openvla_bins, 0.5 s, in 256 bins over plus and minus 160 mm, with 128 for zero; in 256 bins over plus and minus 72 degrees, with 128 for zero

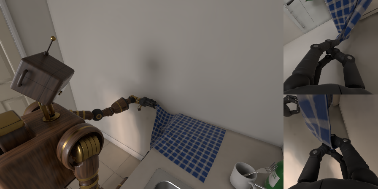R 102 451 1082, 59 -65 48, 81 47 -35, 0, tips 0 6 141, 23 -14 139, 0 18 151, -23 -13 139. L 116 91 1177, 88 20 -43, 25 56 79, 0, tips 0 -2 141, 23 13 140, 0 -14 150, -23 12 140. Camera 1569, -2 -89 -45

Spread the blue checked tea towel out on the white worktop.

79 106 111 169 81 170 1 128 128 128 128 128 128 128 128 128 128 128 128 124 109 119 133 123 134 0 128 128 128 128 128 128 128 128 128 128 128 128
